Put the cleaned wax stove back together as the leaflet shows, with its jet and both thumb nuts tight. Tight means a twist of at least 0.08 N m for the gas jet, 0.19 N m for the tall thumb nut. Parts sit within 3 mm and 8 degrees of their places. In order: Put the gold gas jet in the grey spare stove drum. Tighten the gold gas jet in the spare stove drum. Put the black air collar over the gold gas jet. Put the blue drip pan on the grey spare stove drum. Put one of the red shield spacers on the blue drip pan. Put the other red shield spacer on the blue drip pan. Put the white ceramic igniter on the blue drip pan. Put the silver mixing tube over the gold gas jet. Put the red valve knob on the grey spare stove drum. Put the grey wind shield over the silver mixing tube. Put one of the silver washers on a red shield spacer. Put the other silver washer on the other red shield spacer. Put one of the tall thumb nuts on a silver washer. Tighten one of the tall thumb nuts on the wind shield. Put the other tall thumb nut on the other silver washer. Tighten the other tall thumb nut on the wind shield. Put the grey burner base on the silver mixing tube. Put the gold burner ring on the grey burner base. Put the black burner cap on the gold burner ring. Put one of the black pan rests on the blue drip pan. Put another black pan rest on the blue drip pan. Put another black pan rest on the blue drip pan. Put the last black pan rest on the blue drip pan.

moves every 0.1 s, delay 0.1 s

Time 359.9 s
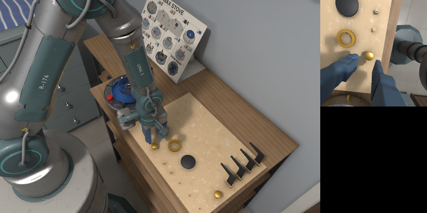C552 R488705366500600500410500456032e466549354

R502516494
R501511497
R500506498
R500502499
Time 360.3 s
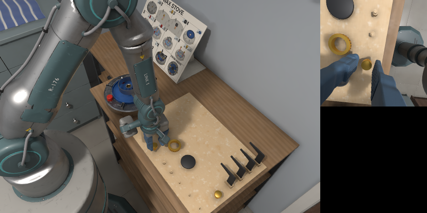C552 R489711364500600500410500456032e471553355

hold
hold
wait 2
R498499500
R498499501
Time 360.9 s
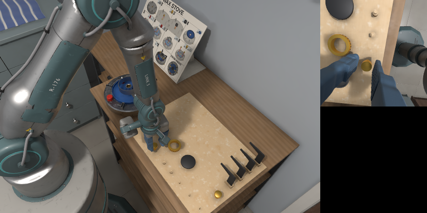C552 R489711364500600500410500456032e471554355

hold
hold
hold
R499502500
R499505501
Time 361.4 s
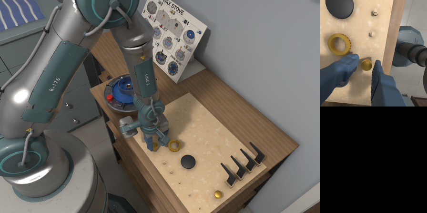C552 R489712365500600500410500456032e472554355

R499507501
R499508501
R499508501
R499507501
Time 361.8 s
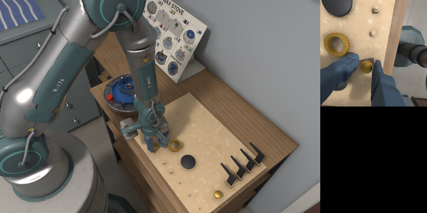C552 R489716365500600500410500456032e474557357

R500504500
hold
R499500500
hold
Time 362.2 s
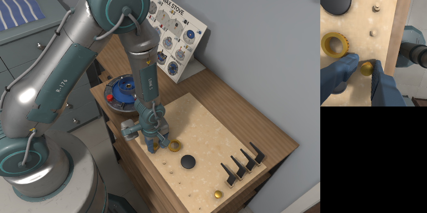C552 R489717365500600500410500456032e475559358

R499499500500500500494
hold
hold
hold
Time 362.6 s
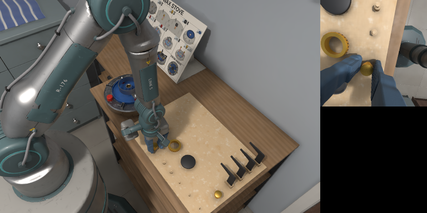C552 R489717365500600500410500456027e475559358

R499499499500500500496
hold
R499499500500500500494
hold
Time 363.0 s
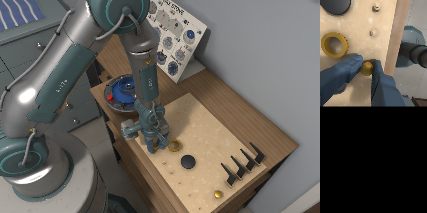C552 R489717365500600500410500456024e475559358

hold
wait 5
R499498500
R499497500
R499493500
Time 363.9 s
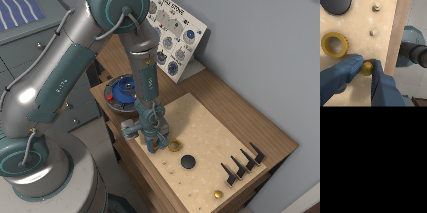C552 R489717365500600500410500456024e475558358

R499489500
R498483501
R497478503
R496473507
